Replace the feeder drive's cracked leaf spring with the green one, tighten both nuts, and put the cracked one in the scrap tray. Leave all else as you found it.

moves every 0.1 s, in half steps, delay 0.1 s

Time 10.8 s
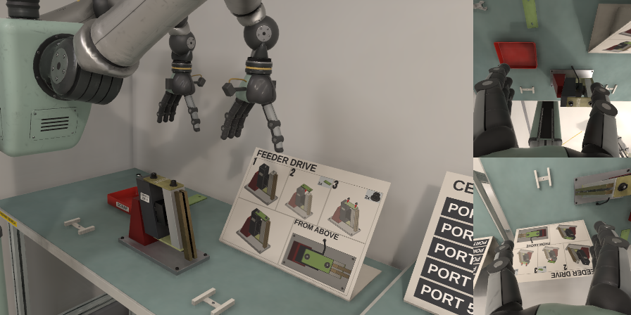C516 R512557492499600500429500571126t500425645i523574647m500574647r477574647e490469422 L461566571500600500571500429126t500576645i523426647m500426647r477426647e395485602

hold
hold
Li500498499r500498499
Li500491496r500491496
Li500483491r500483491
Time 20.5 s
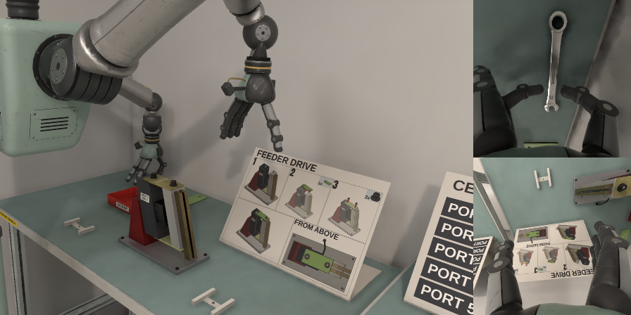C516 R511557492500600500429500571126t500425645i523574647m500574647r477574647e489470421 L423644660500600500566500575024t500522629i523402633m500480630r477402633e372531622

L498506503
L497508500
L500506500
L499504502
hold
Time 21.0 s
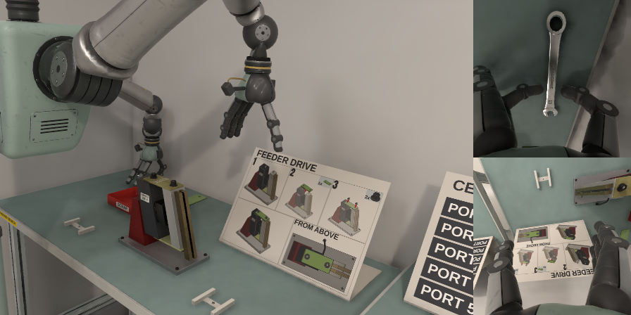C516 R511556492500600500429500571126t500425645i523574647m500574647r477574647e489470421 L423646661500600500566500575024t500522629i523402633m500480630r477402633e373534621

hold
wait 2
L498500499
hold
L498502499
hold
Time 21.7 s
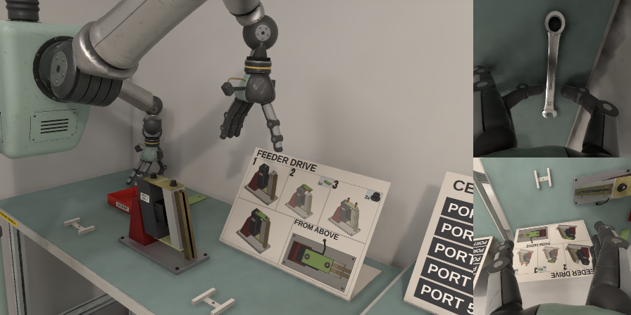C516 R511556492500600500429500571126t500425645i523574647m500574647r477574647e489470421 L423647661500600500566500575024t500522629i523402633m500480630r477402633e373534621

L497500498
L497500498
L498502499
hold
L498500499
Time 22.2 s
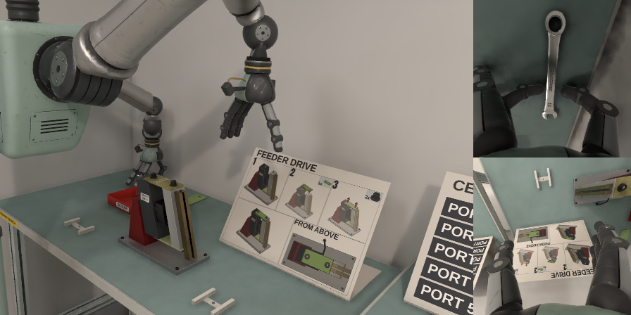C516 R511556492500600500429500571126t500425645i523574647m500574647r477574647e489470421 L423647661500600500566500575024t500522629i523402633m500480630r477402633e374535621

L497502498i500494495r500494495
Li500496496
L498500499501500498500i500495495
L498500499r500497497
Li500495496r500499499
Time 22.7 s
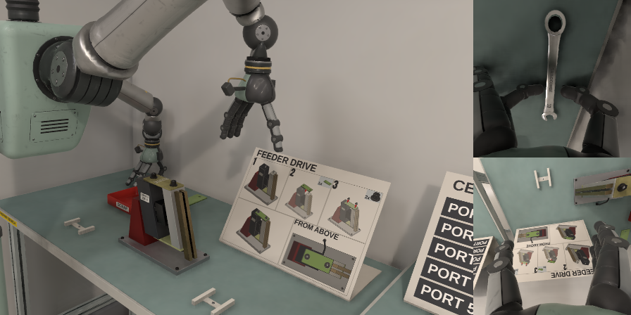C516 R512556492500600500429500571126t500425645i523574647m500574647r477574647e489470421 L423648661500600500566499575024t500522629i523400631m500480630r477398630e374535621

hold
Lt500500499i500495495
Li500500499
Li500501501
L498500499
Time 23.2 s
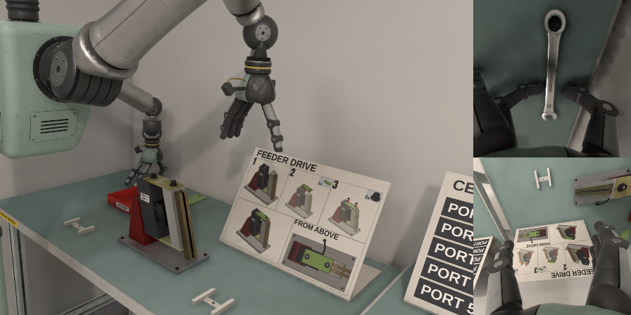C516 R511556492500600500429500571126t500425645i523574647m500574647r477574647e489470421 L423648661501600501566499575024t500522629i523396628m500480630r477398630e373535621

hold
Lt500500501i500501501
hold
L497502498m500500501
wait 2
Lt500498500m500502501r500499499
L498500499t500495500m500505500
hold
Lm500505500
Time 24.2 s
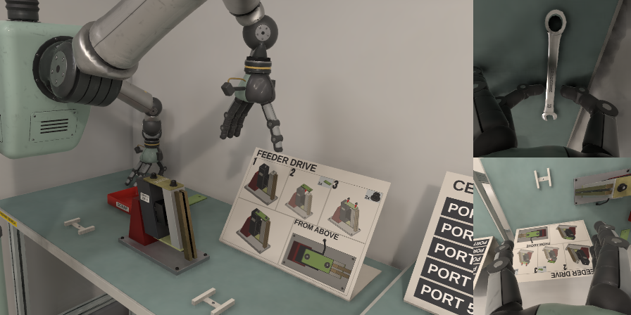C516 R511556492500600500429500571126t500425645i523574647m500574647r477574647e489470421 L423648661501600501566499575022t500521629i523397629m500481630r477399630e373535621

Lt500497500m500505500
Lt500497500
Lt500497500m500505500
Lt500496500m500505500
Lt500496500m500500501
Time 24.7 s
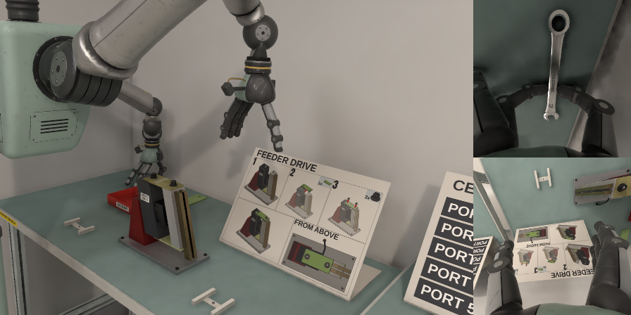C516 R511556492500600500429500571126t500425645i523574647m500574647r477574647e489470421 L423648661501600501566499575010t500516629i523397629m500488630r477399630e373535621

Lt500500499m500501499r500499499
Lt500499498i500504504m500505497r500501501
Lt500499498i500506505r500505504
Lt500498499i500506505m500506498r500507505
Lt500497499i500506505m500505498r500508506
Li500506505r500506505
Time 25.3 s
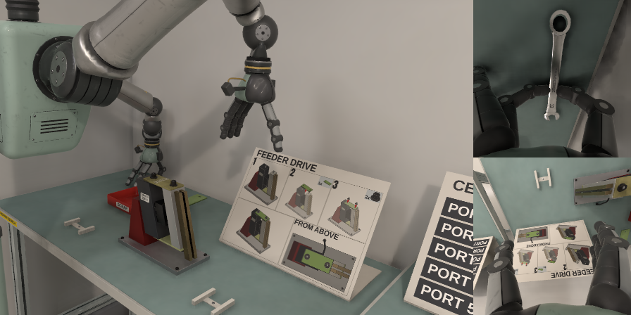C516 R511556492500600500429500571126t500425645i523574647m500574647r477574647e489470421 L423648661500600500566500575008t500516628i523400632m500490630r477401632e374535621

Li500506505r500506505
Li500506505
Li500507505r500506505
hold
L500500500
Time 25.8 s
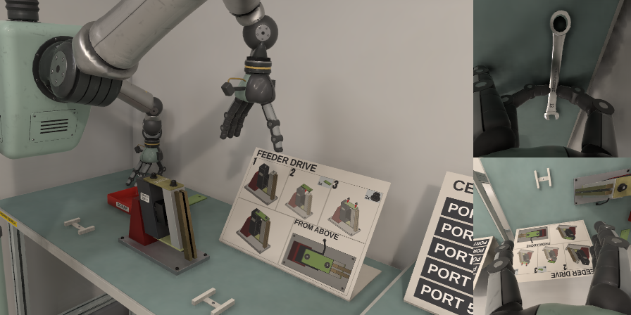C516 R511556492500600500429500571126t500425645i523574647m500574647r477574647e489470421 L423648661500600500566500575007t500515628i523402634m500490630r477402634e374535621

hold
Lt500497499i500507505m500505498r500505504
hold
hold
L500494500501500498500
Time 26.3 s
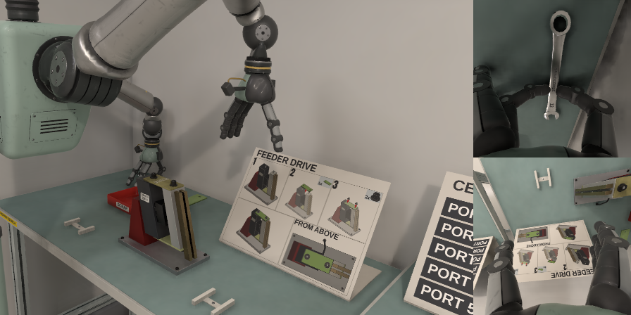C516 R511556492500600500429500571126t500425645i523574647m500574647r477574647e489470421 L423647661500600499566501575007t500515629i523404635m500490631r477404635e374535621

L502490501
L502486501504500498500t500496498i500507504r500504503
L498480499i500506504
L498478499501500498500i500506504
L497480498i500506503m500506497
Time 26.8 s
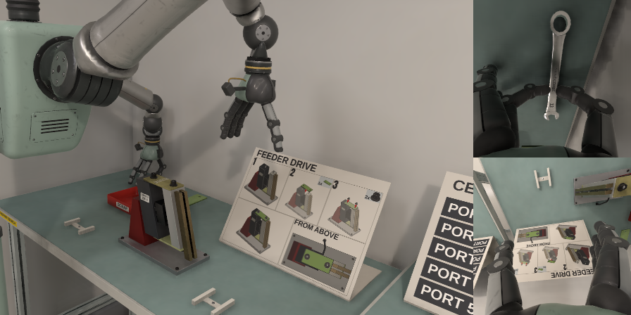C516 R512556492500600500429500571126t500425645i523574647m500574647r477574647e489470421 L423644661500600501566499575007t500515629i523412640m500490631r477408638e373533621

L499482494i500503502
L499480494
Li500502501
L497494498i500501500
hold
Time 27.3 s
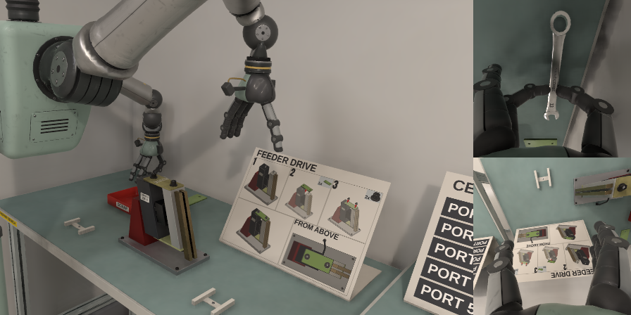C516 R511556492500600500429500571126t500425645i523574647m500574647r477574647e489470421 L423641661500600501566499575007t500515629i523417643m500490631r477409638e371530622

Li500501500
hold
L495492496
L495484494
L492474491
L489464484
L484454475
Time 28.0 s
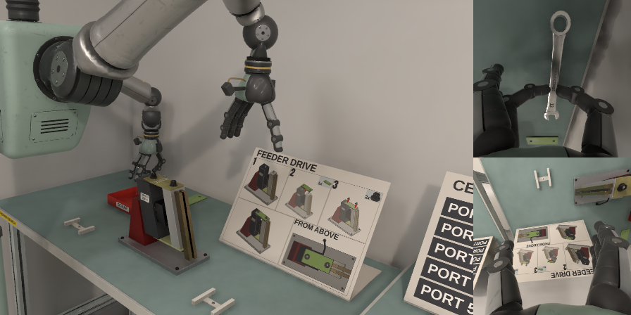C516 R511556492500600500429500571126t500425645i523574647m500574647r477574647e489470421 L422638660500600501566499575007t500515629i523418643m500490631r477409638e368528623

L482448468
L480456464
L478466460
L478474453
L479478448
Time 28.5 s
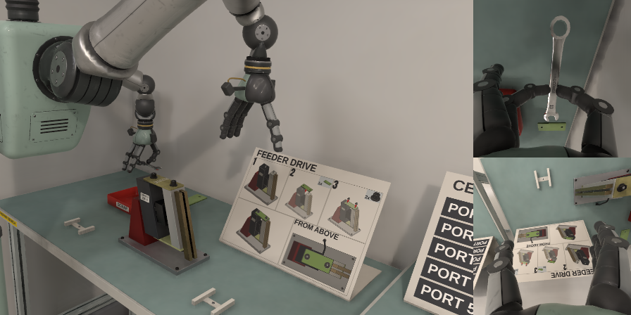C516 R511556492500600500429500571126t500425645i523574647m500574647r477574647e489470421 L418627651501600501566499575007t500515629i523418643m500490631r477409638e357520626

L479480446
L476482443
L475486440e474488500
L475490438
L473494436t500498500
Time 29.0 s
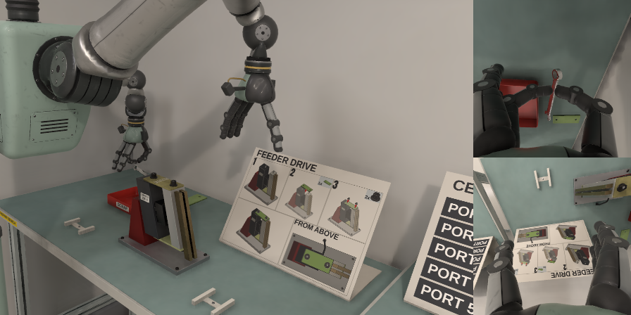C516 R511556492500600500429500571126t500425645i523574647m500574647r477574647e489470421 L412622637501600501566499575000t500512628i523418643m500494628r477409638e347517627

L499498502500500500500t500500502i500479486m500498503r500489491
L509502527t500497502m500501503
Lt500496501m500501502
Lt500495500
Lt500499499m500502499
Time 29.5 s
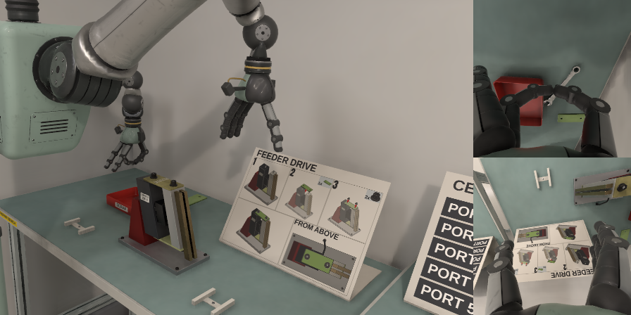C516 R512557492500600500429500571126t500425645i523574647m500574647r477574647e489470422 L411622633500600501566499575000t500510629i523399631m500495631r477400632e345517627

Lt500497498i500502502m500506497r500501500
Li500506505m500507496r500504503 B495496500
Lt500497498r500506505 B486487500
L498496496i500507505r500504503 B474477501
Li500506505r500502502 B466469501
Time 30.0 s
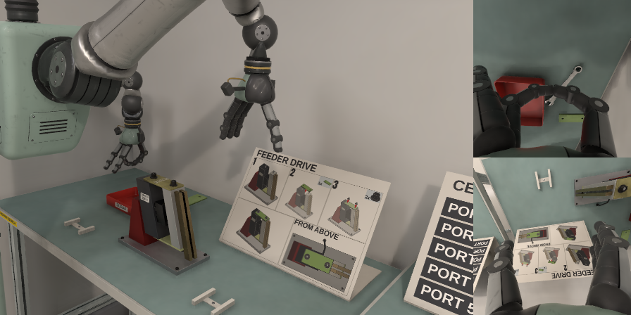C516 R511556490500600499429500571126t500425645i523574647m500574647r477574647e489470418 L411623631500600500566499575000t500509629i523402633m500496631r477406636e345517623

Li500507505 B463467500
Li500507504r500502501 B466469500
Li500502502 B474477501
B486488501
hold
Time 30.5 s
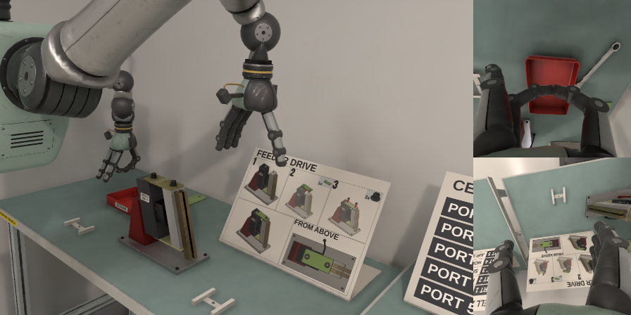C516 R510556463500600501429499571126t500425645i523574647m500574647r477574647e488470395 L409621605500600502565498576000t500509629i523414642m500496631r477411640e344517599

hold
hold
hold
hold
hold
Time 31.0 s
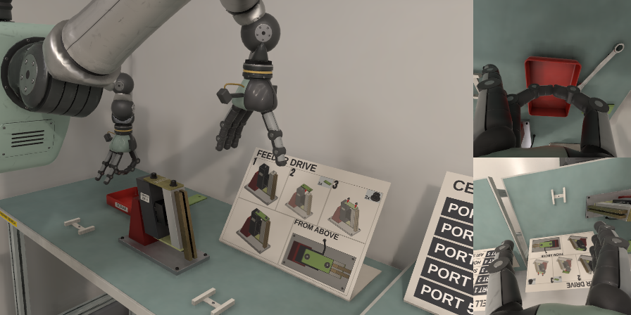C516 R510557465500600500429500570126t500425645i523574647m500574647r477574647e488470394 L409622606500600501565499576000t500509629i523411640m500496631r477414642e343517598

hold
hold
hold
hold
Lt500500502i500499500m500502501
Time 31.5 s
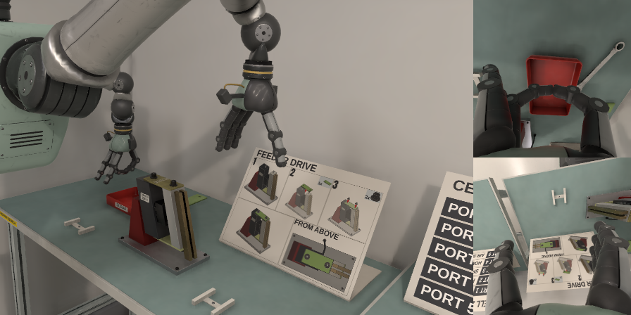C516 R510557464500600500429500571126t500425645i523574647m500574647r477574647e488470394 L409622605500600501565499576000t500509629i523411640m500496631r477414642e343517598

Lt500515513i500504502m500485513r500499500
Lt500539520i500510505m500460520r500505502
Lt500553516m500441515r500510504
Lt500554505i500511504m500450505r500508503
Li500508503m500466497r500507503
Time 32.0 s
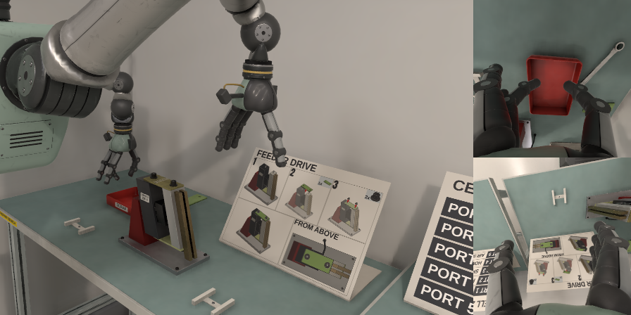C516 R510556464500600500429500571126t500425645i523574647m500574647r477574647e488470394 L409622605500600501565499576057t500537648i523418644m500462650r477419644e343517598

Lt500521496m500482496
Lt500509497r500503501
Lm500497498
L500498500t500498499i500504500m500503499r500505500
L503498502500502500500t500494499i500507500m500507500r500507500
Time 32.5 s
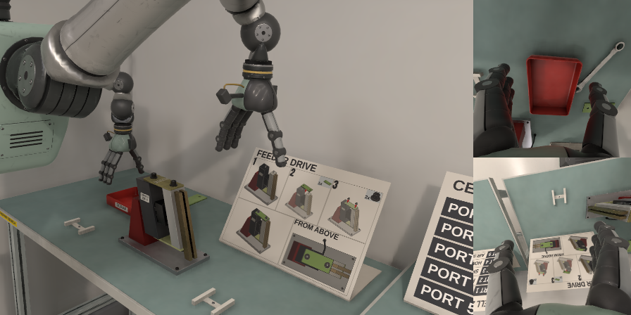C516 R510556464500600500429500571126t500425645i523574647m500574647r477574647e488470394 L409622605500600501565499576126t500574646i523426647m500427647r477426647e343517598

L507498508500504500500t500491500i500510500m500509500r500510500
L511498511500506500500t500490500i500511500m500510500r500510500
L516500515500510500500t500491500i500511500m500511500r500511500
L521504519500514500500t500492500i500511500m500511500r500510500
L524504518500514500500i500511500m500511500r500510500
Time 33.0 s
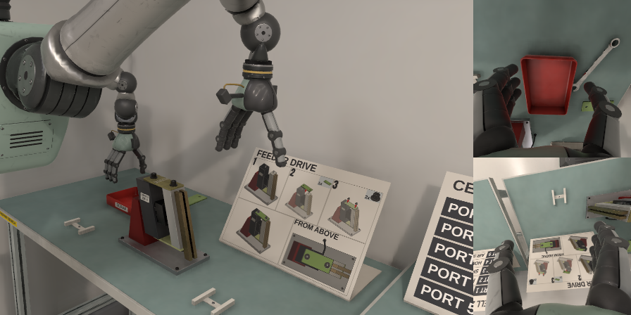C516 R510556464500600500429500571126t500425645i523574647m500574647r477574647e488470394 L412622608500600501569499572105t500563646i523440647m500440647r477440647e346516598

L525502520500514500500t500494500i500511500m500511500r500510500
L524504521500514500500t500494500i500511500m500511500r500511500
L523504523500514500500t500492500i500511500m500511500r500511500
L522506524501514498500t500491499i500511500m500511500r500511500
L523506526501514498500t500491499i500512500m500512500r500511500
